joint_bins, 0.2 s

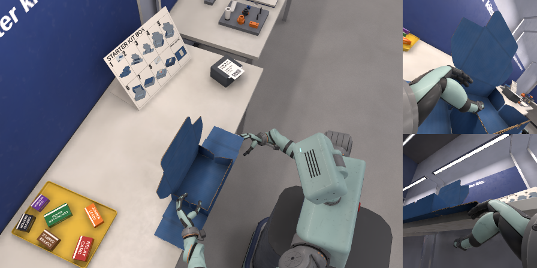R joints 2 11 21 93 152 -79 -42, 431 -258 750, 39 91 -14, 63 -15 76, 60, tips 13 3 104, 18 76 105, 3 76 105. L joints 65 74 -77 112 66 27 75, 524 101 879, -6 -99 -11, -99 7 -9, 47, tips 13 -9 104, 18 -69 105, 3 -70 105. Torso joints 144. Base. Camera 321 509 2137, 19 -47 -86, -92 -38 0

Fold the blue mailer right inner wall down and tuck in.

127 129 129 138 125 132 130 191 128 128 128 128 128 128 128 128 128 128 128 129 129 135 124 128 166 128 128 128 128 128 128 128 128 128 128 128 128 128
